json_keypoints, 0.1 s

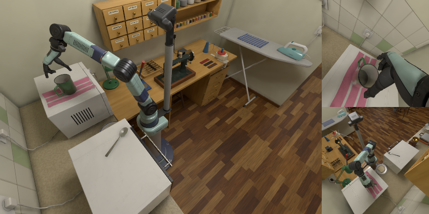R 424 -308 165, 0 0 -100, 99 -12 0, 89, tips 15 -17 121, 17 110 122, 4 63 108, -13 71 114, -27 86 107. Camera 391 637 711, -40 -51 -77, -79 62 0
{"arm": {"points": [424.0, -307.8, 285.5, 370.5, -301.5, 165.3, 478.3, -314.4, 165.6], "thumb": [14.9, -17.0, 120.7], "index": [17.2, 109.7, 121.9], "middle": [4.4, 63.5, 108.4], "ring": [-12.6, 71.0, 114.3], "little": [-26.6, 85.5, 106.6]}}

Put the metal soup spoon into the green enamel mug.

{"arm": {"points": [424.0, -307.7, 285.5, 379.0, -302.4, 165.3, 469.9, -313.3, 165.6], "thumb": [14.9, -11.3, 123.2], "index": [15.0, 105.9, 123.6], "middle": [6.4, 43.5, 75.4], "ring": [-10.6, 40.0, 70.3], "little": [-21.6, 38.5, 61.6]}}
